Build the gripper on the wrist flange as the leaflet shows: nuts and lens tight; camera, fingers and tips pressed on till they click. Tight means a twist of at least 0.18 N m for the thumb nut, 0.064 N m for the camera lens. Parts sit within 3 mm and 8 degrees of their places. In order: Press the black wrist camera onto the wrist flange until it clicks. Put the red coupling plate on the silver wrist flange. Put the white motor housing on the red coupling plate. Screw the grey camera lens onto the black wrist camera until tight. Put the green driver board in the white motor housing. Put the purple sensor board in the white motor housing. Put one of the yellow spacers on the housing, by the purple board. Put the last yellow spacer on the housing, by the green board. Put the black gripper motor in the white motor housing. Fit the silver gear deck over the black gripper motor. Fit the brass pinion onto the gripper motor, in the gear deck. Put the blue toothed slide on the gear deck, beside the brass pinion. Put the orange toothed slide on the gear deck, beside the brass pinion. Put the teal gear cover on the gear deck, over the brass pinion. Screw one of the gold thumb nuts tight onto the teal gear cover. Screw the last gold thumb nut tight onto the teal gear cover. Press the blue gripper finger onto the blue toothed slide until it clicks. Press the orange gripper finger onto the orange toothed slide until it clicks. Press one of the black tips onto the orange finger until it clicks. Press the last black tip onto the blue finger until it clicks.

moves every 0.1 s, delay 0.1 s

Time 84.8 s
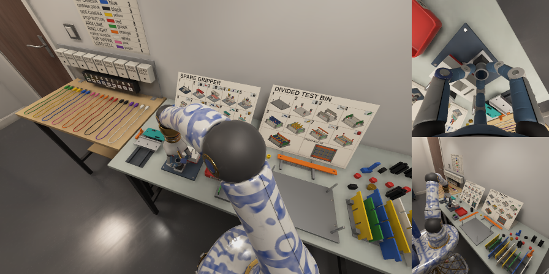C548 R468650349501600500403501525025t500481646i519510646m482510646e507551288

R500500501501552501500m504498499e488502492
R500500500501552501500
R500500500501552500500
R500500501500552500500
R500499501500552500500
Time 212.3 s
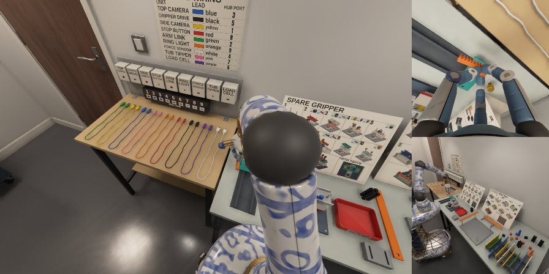C548 R535647352500600501520499598004t500494646i510505648m490506648e521543284

R529462484499470499500
R533470480499470499500
R537478478499469499500
R541487476499469499500
R543494476499469499500
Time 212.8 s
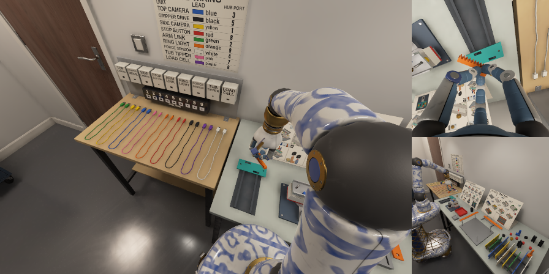C548 R552630342500600501465499594004t500494646i510505648m490506648e535534269

R544498475499469499500
R544500475500469499500
R543500475500470499500
R543500475499471499500
R543502474499475499500
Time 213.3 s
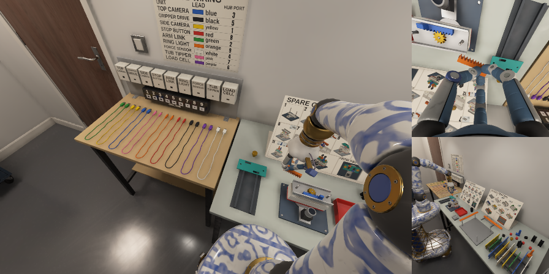C548 R576629328500600502419499559004t500494646i510505648m490506648e544532260

R540505476499480499500
R530514483500488499500
R517521491500495499500
R507515496
R502505498
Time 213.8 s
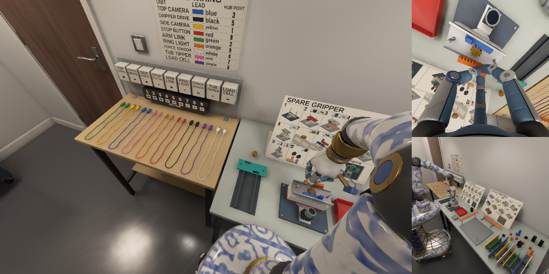C548 R591636319500600502407499537004t500494646i510505648m490506648e547532262

hold
hold
hold
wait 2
R501502501502501504500
R502503501503502507500e500502511
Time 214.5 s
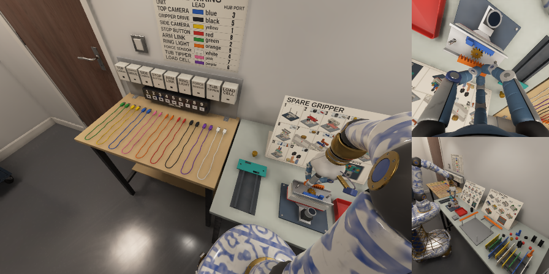C548 R592636319500600502407499537004t500494646i510505648m490506648e547532262

R503503501502502506500
R500503500
R500503499
R500503499
R500505500
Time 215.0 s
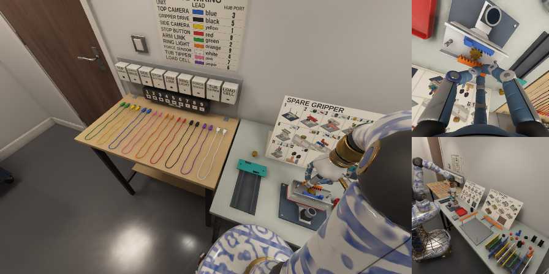C548 R592638319493600505408492539004t500494646i510505648m490506648e547533266

R500506500
hold
hold
R500500500
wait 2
R500502500
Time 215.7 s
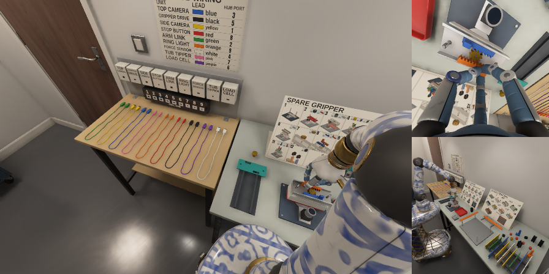C548 R592640319493600505408492539004t500494646i510505648m490506648e547534268

R500505500
hold
R500500500
hold
R501500500
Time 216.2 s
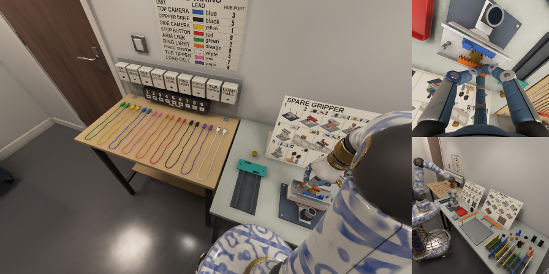C548 R592641319493600505408492539004t500494646i510505648m490506648e547534269

R502500499
hold
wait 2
Rt500499500i499500499m501499499
Rt500501500i499500500m501500500
R500496500t500499500i501500500m499500500
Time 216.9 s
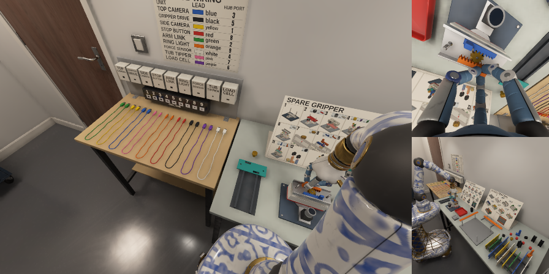C548 R593641319493600505408492539005t500493646i511505648m489506648e547534269

R501492500t500499500i501501500m499501500
R500489500t500498500i502501500m498501500
R500488500t500497500i502502500m498502500
R500492499t500492500i504503499m495503499
Ri503502499m497501499
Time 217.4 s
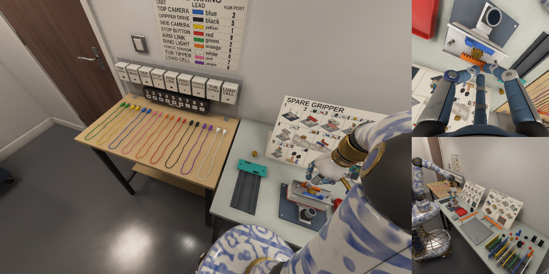C548 R593637319493600505408492539011t500490647i513507648m487508649e547533266

Ri501501499m499500499
Rt500498500
R498498502t500498500i501501499m500500499
R489490510500498499500t500492500i506504499m495503499
R478483518500495499500t500487500i511506500m490506500
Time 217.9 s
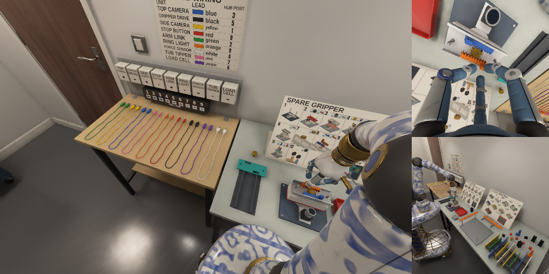C548 R592636319493600505408492539019t500483647i515508647m485509647e547533265

R468487525500490499500t500484500i514508500m486508500
R462497529500486498500t500483500i515509500m484509500
R461512530499484497500t500483500i516509500m484509500
R463524529499483498500t500483500i516509500m484509500
R464530529499482498500t500483500i516509500m484509500
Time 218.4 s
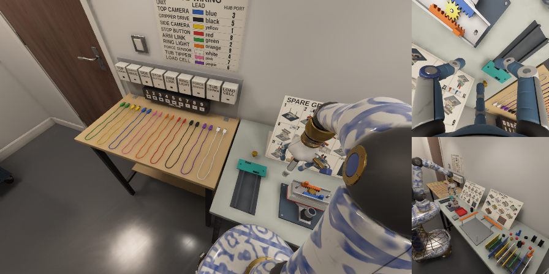C548 R574635334497600502402497517068t500457647i536520647m464521647e544533267

R465532529500483498500t500485500i514508500m486508500e482513532
R465532528500484498500
R466532527500485499500
R472532522500490499500
R480528516501495500500
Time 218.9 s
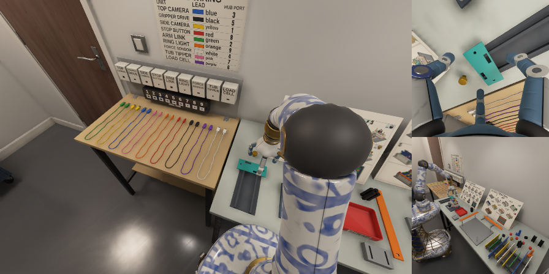C548 R555652348500600500401500487103t500440647i552530647m449530647e535540284

R489517509
R497506503
hold
R501500500500500500500
hold
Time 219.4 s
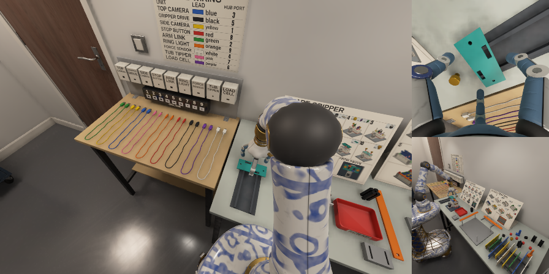C548 R551658352500600500401500485104t500440647i552530647m448530647e532544291

hold
hold
R500506499
R501512499
R501513500
R500509500
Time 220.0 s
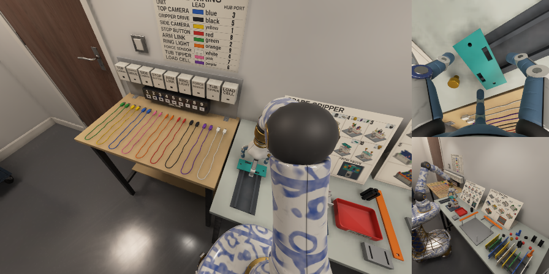C548 R551661351500600500401500485104t500440647i552530647m448530647e532545292

R500505500
hold
hold
hold
Rt500510500i485491500m508496500
hold
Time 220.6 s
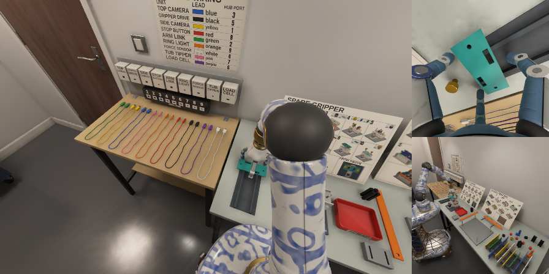C548 R551664352500600500401500485104t500440647i552530647m448530647e532547294

Ri485492500
Ri491495500
Ri491495499m502499499
Rt500503499i487493498m503498499
Rt500504499i485492497m504498499
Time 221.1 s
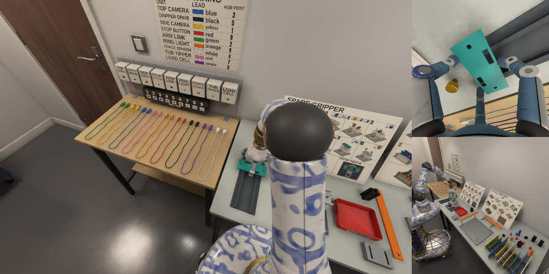C548 R551664352500600500401500485082t500449647i537521647m455526647e532547294

Rt500505498i485492496m506499499
Rt500506499i485492496m509501499
Rt500506500m511503500
Rt500506501i486491496m513504500
hold
